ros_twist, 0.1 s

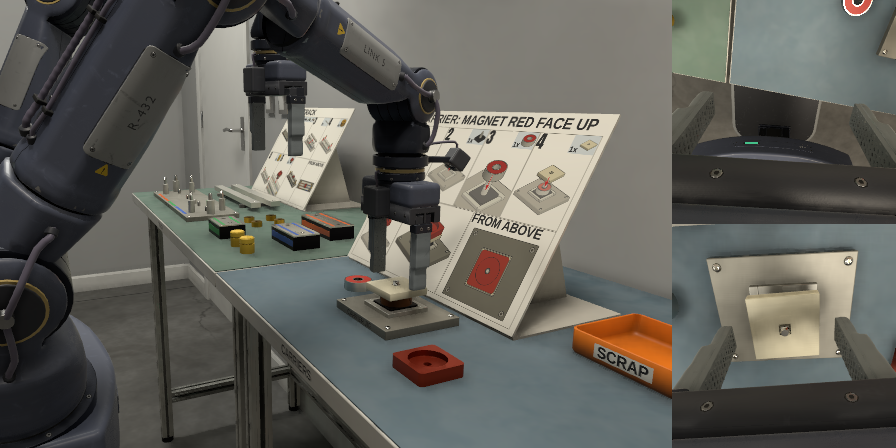R 504 -230 62, 0 0 -100, -8 -100 0, 80. L 446 -5 214, 0 0 -100, 0 -100 0, 110. Camera 36 -797 275, 54 82 -20, 84 -55 1

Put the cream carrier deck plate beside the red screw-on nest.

right_twist: {linear: {x: -0.005, y: 0.000, z: -0.040}, angular: {x: 0.00, y: 0.00, z: 0.00}}
right_gripper: {position: 0.080}
left_twist: {linear: {x: 0.000, y: 0.000, z: 0.000}, angular: {x: 0.00, y: 0.00, z: 0.00}}
left_gripper: {position: 0.110}
